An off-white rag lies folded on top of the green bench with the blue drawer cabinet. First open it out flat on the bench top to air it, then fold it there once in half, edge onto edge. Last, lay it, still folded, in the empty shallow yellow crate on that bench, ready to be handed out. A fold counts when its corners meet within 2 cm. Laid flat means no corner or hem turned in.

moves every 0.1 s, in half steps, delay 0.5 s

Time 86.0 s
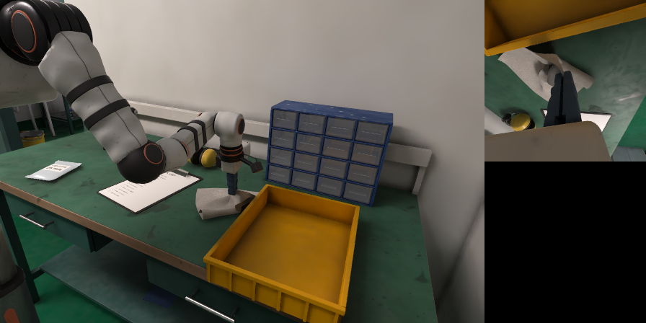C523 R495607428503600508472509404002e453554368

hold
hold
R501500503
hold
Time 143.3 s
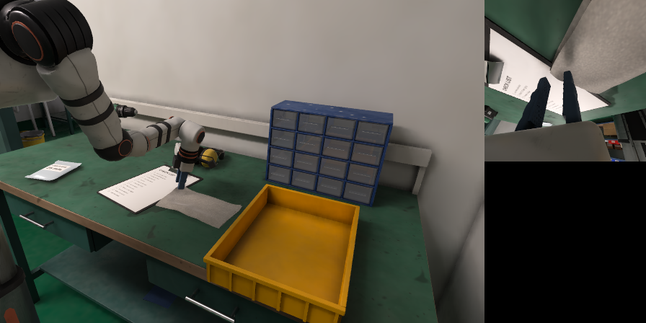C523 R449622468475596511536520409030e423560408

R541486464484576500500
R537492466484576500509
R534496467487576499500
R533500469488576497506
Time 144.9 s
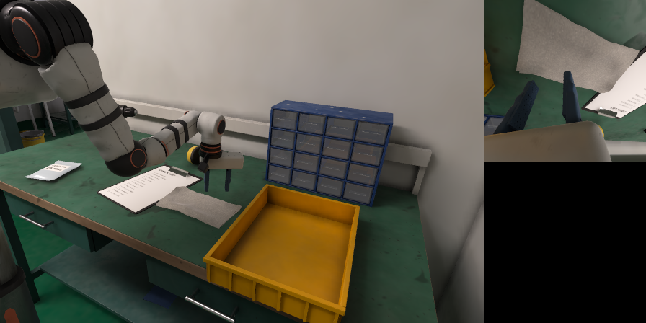C523 R478612445495600502400495497054e438562391

R497498501
hold
R496512500
R493534503499498497500
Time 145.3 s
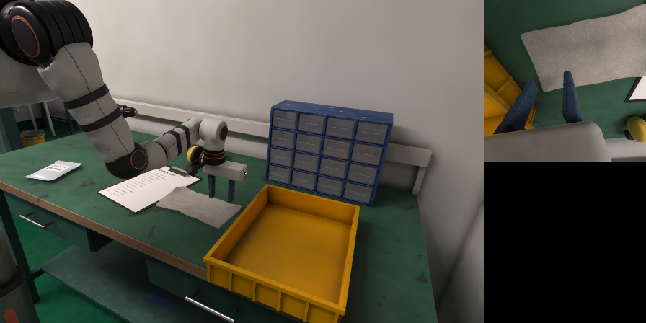C523 R482616441499600500410499544054e438563390

R493544503
R495538501
R496530502
R497522501
R498512499
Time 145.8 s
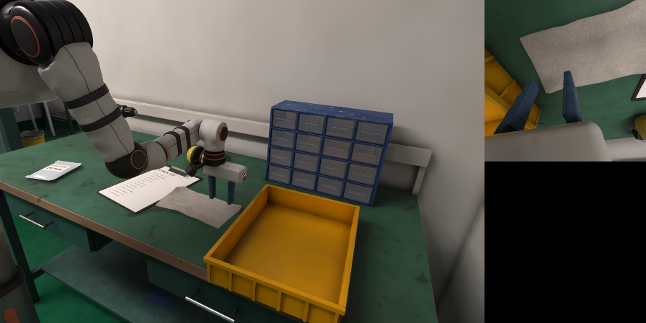C523 R481618441499600500410499545054e437563391

R498504499
hold
hold
hold
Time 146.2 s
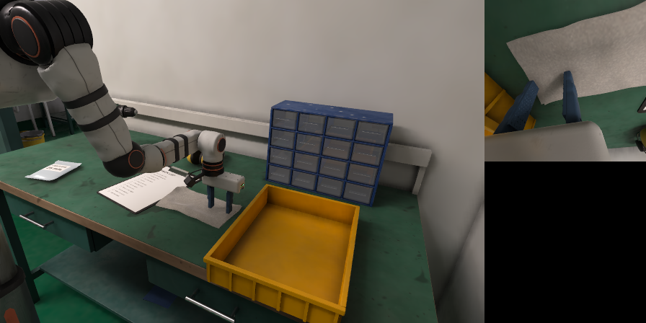C523 R481626442500600500410500544054e435563392

hold
R497502501
R497504501
R497506501
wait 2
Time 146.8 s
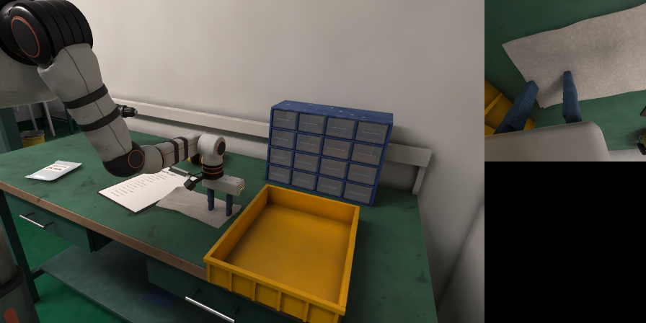C523 R481627442500600500410500544054e435563392

hold
R498506499
hold
hold
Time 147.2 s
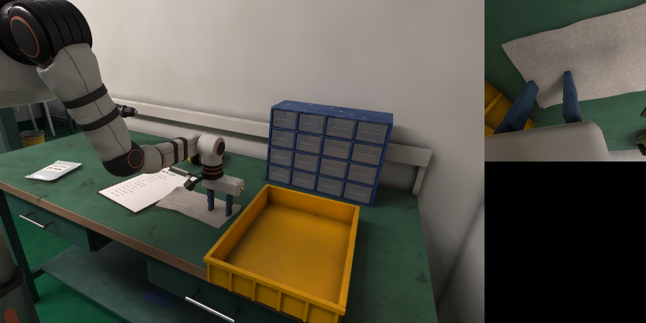C523 R481628442501600500410501544054e435563393

R497506501501500503494
R497506501501500503486
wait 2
R497508501
R497508501501500503491
hold
R497508501501500503492
hold
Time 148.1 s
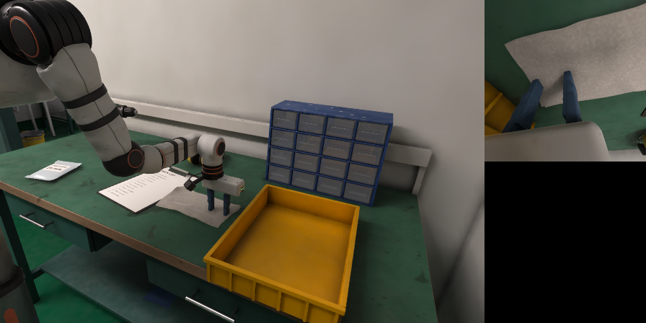C523 R481628442501600500410501544041e435563393

R495508501501500503491
hold
R496508500501500503493
hold
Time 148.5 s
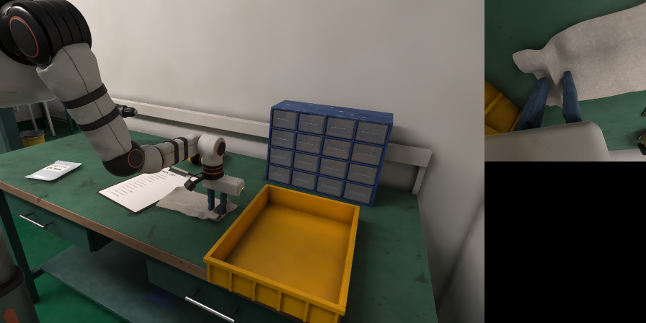C523 R481628442501600500410501544025e436563393

R496508500499500502491
hold
hold
hold
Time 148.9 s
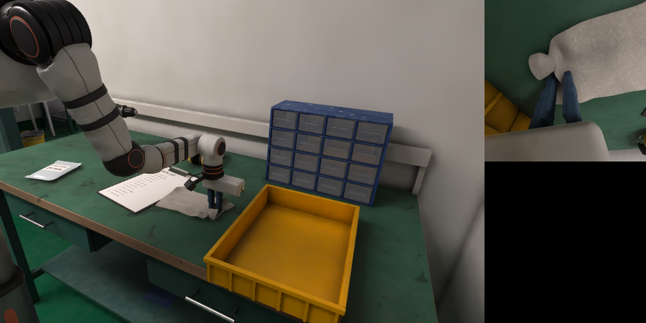C523 R481628442501600500410500544009e436563393

hold
hold
R498494499
R504482498
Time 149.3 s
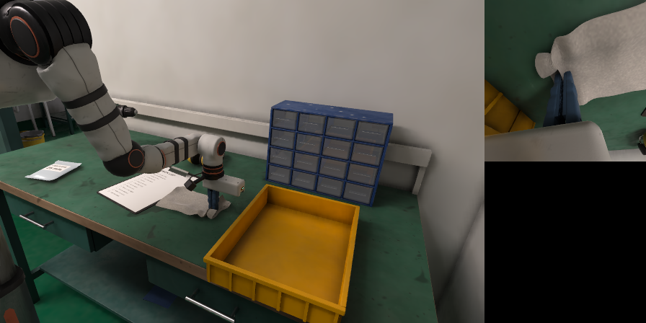C523 R481628442501600500410500544002e436563393

R511472497
R512466496
R513464494502500501500
R516468493
R509482496
hold
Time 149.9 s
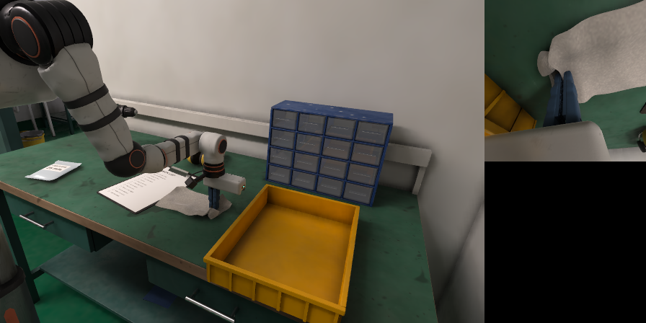C523 R482624442500600500410500544002e437563392

hold
hold
hold
hold
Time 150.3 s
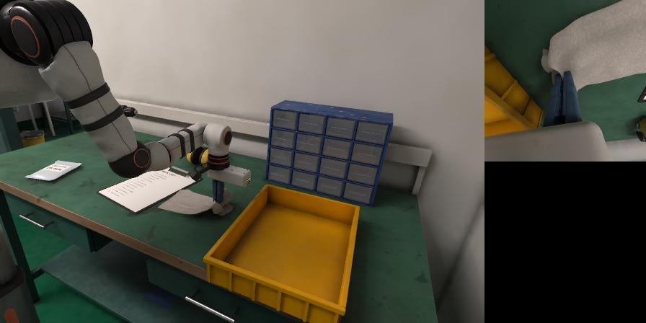C523 R485618440499600501410499544002e440562390

hold
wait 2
R497498498498502499528
R497498498498502499540
R497496501500500500540
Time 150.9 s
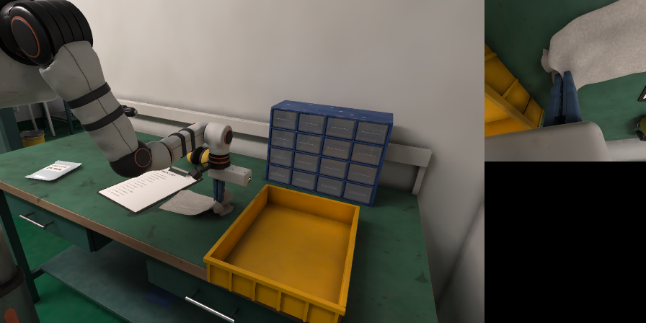C523 R485618440499600501410499544002e440562390

R496490502500500500540
R480478509500500500522
R461470518500500500511
R446484523
R443504524
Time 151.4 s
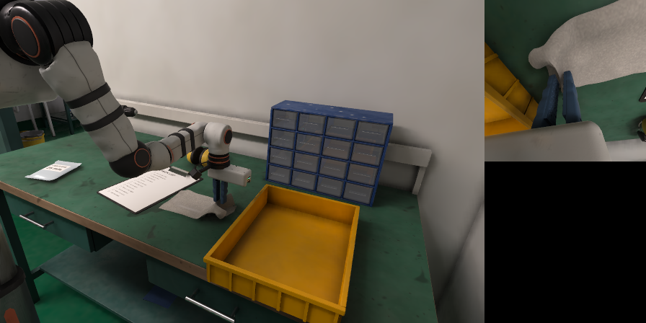C523 R485618440500600500411500545039e440562390

R465508516
hold
hold
hold
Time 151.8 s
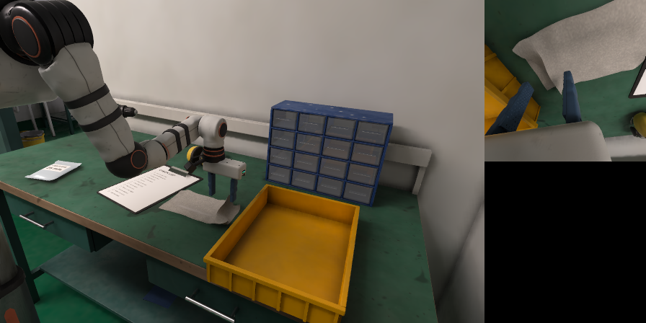C523 R477613444500600500411500545065e435563392

hold
R496498500
hold
R509504496502500501497
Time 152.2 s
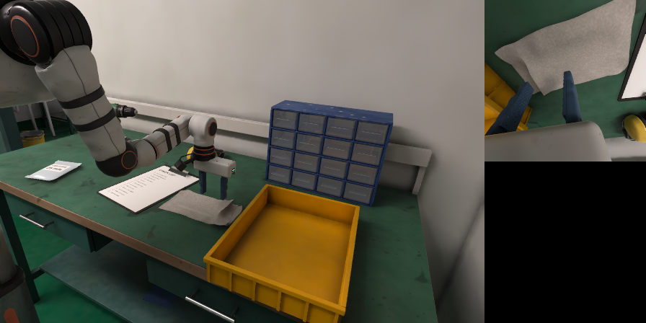C523 R474614446500600500411500545065e431564394

R534510486504500505500
R555518479503500507492
R560528478501500505500
R551534482502500501500
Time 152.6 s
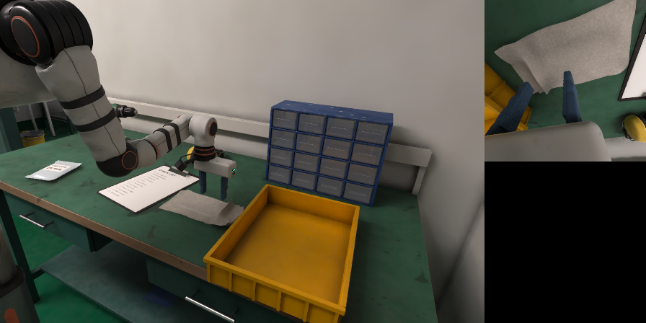C523 R474614446499600500411499545065e431564394

R534536486
R520534491
R508528495
R501520498
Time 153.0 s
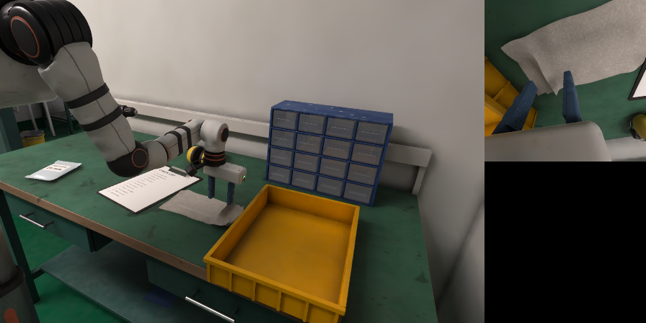C523 R484619442495600501411495545056e441561391

hold
hold
hold
R499502502
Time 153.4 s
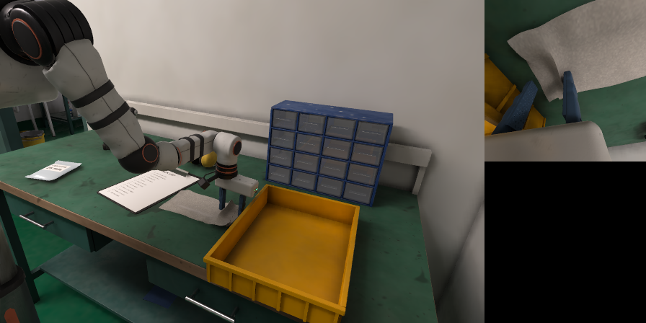C523 R490626439495600502411495545056e444560392

hold
R497504501
hold
hold
hold
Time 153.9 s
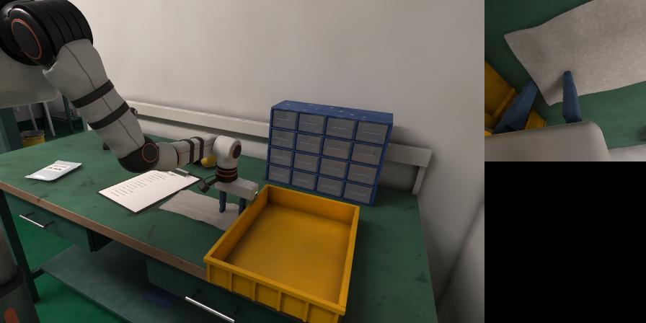C523 R490628439496600502411495545056e444560392

R497504501
hold
hold
hold
